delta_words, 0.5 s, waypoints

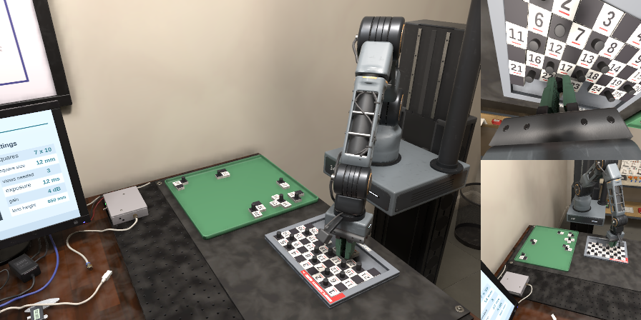R 228 624 742, 0 100 -1, -83 0 56, 11. Base. Camera 1441, -2 45 89, 100 4 0

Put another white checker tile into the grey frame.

R left 1 down 7 near 2 tipaway 0 open 15 B500500500
